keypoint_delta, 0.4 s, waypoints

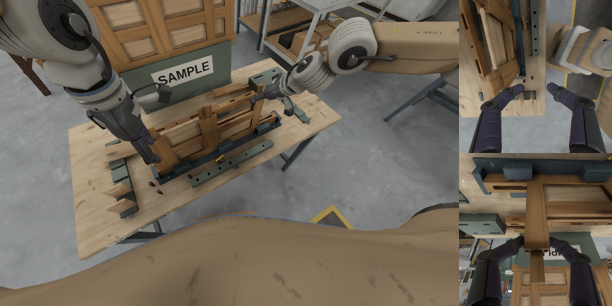R 112 400 450, -34 77 54, -87 -5 -49, 34, tips 0 -24 145, 0 26 146. L -174 300 173, 0 100 1, 50 0 -87, 37, tips 0 27 146, 0 -27 147. Base. Camera 611, 0 88 48, 100 0 0

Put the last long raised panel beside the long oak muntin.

R513472480522501512478498488t500486501i500511501 L500500499502499497498499504t500500500i500499500 B500500500
